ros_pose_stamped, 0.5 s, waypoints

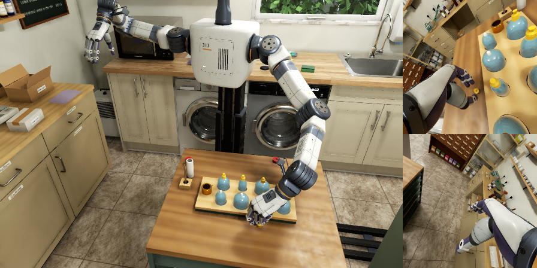R 379 -420 433, 0 0 -100, 100 0 0, 96, tips 15 -12 123, 21 106 124, 4 106 125, -13 107 122, -28 104 102. L 628 370 40, 0 0 -100, -57 82 0, 26, tips 15 -26 124, 24 -67 125, 6 -68 125, -10 -40 66, -21 -40 59. Base. Camera 1286 469 818, -75 -36 -55, -42 91 -2
right_pose: {position: {x: 0.3786, y: -0.4198, z: 0.4329}, orientation: {x: -0.707, y: -0.707, z: 0.000, w: 0.000}}
right_gripper: {position: 0.0960}
right_thumb: {thumb_x: 0.0150, thumb_y: -0.0120, thumb_z: 0.1231}
right_index: {index_x: 0.0211, index_y: 0.1057, index_z: 0.1242}
right_middle: {middle_x: 0.0040, middle_y: 0.1062, middle_z: 0.1253}
right_ring: {ring_x: -0.0125, ring_y: 0.1067, ring_z: 0.1216}
right_little: {little_x: -0.0281, little_y: 0.1044, little_z: 0.1022}
left_pose: {position: {x: 0.6282, y: 0.3702, z: 0.0403}, orientation: {x: -0.297, y: 0.955, z: 0.001, w: 0.000}}
left_gripper: {position: 0.0264}
left_thumb: {thumb_x: 0.0152, thumb_y: -0.0261, thumb_z: 0.1243}
left_index: {index_x: 0.0239, index_y: -0.0673, index_z: 0.1251}
left_middle: {middle_x: 0.0062, middle_y: -0.0676, middle_z: 0.1251}
left_ring: {ring_x: -0.0099, ring_y: -0.0399, ring_z: 0.0659}
left_little: {little_x: -0.0215, little_y: -0.0395, little_z: 0.0592}
base: {forward: 0.0000, left: 0.0000, turn_left: 0.000}

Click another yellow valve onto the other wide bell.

right_pose: {position: {x: 0.3785, y: -0.4197, z: 0.4329}, orientation: {x: -0.707, y: -0.707, z: 0.000, w: 0.000}}
right_thumb: {thumb_x: 0.0149, thumb_y: -0.0119, thumb_z: 0.1231}
left_pose: {position: {x: 0.6277, y: 0.3712, z: 0.0171}, orientation: {x: -0.298, y: 0.955, z: 0.002, w: 0.000}}
left_thumb: {thumb_x: 0.0152, thumb_y: -0.0260, thumb_z: 0.1242}
left_index: {index_x: 0.0239, index_y: -0.0672, index_z: 0.1251}
left_middle: {middle_x: 0.0063, middle_y: -0.0676, middle_z: 0.1251}
left_ring: {ring_x: -0.0099, ring_y: -0.0399, ring_z: 0.0654}
left_little: {little_x: -0.0209, little_y: -0.0395, little_z: 0.0586}
base: {forward: -0.0001, left: 0.0001, turn_left: 0.000}
